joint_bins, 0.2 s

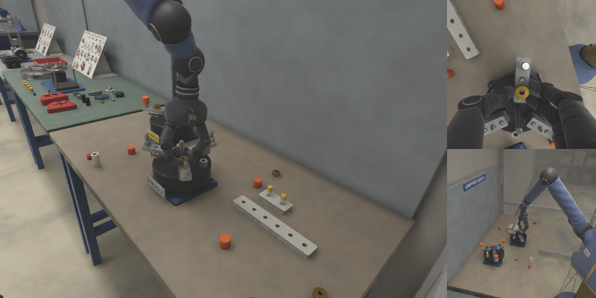R joints 141 6 119 121 36 31 18, 470 -653 140, -3 5 -100, -57 82 6, 23, tips 0 -24 177, 15 22 178, -15 20 177. Torso joints 574. Base. Camera -134 -969 540, 83 27 -48, 34 -94 5

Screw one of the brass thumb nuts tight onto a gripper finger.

121 123 124 128 135 126 63 44 128 128 127 128 128 128 128 128 128 128 128 128 128
